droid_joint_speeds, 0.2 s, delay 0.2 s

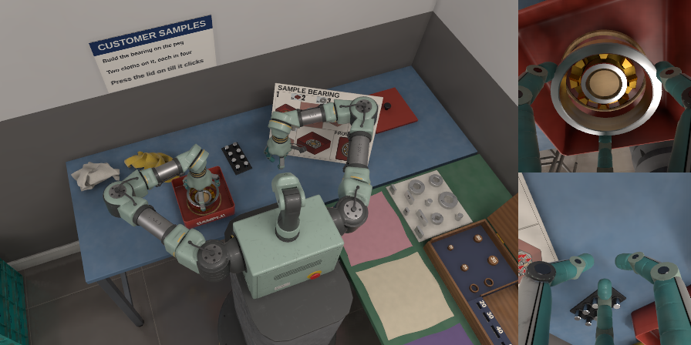R joints 102 37 -104 115 -113 96 117, 443 -153 105, 0 0 -100, -36 93 0, 29, tips 0 -23 147, 19 11 147, -20 12 146. L joints 90 40 -94 118 -125 104 -29, 429 164 68, 0 0 -100, 26 -97 0, 116, tips 0 68 148, 56 -32 148, -57 -32 148. Torso joints 306. Base. Camera -448 269 1560, 50 -19 -84, -35 -94 1

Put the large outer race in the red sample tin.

[0.00, 0.00, 0.00, 0.00, 0.00, 0.00, 0.00, 0.79, 0.000, 0.000, 0.000, 0.000, 0.000, 0.000, 0.000, 0.000, 0.000, -0.04, 0.00, -0.02, -0.01, -0.04, -0.04, 0.01, 0.29, 0.000, 0.000, 0.000, 0.000, 0.000, 0.000, 0.000, 0.000, 0.000, 0.000, 0.000, 0.000, 0.00]
